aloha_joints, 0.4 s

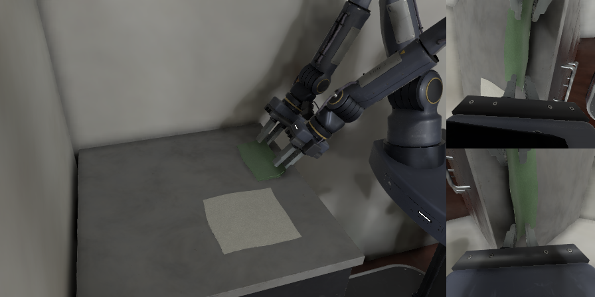R joints -13 22 -36 130 -35 -14 -76, 458 -302 911, 63 0 -78, 78 0 63, 18. L joints -73 62 -29 98 -49 15 8, 457 -179 910, 62 -16 -77, -78 0 -63, 18. Torso joints 513. Camera 855 583 1506, -25 -80 -55, -96 29 1
[-1.280, 1.086, -0.513, 1.702, -0.849, 0.261, 0.141, 0.16, -0.226, 0.383, -0.630, 2.269, -0.605, -0.244, -1.327, 0.16, 0.513]

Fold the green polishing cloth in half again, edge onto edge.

[-1.319, 0.967, -0.487, 1.789, -0.821, 0.336, 0.126, 0.16, -0.357, 0.277, -0.737, 2.331, -0.515, -0.164, -1.366, 0.16, 0.513]
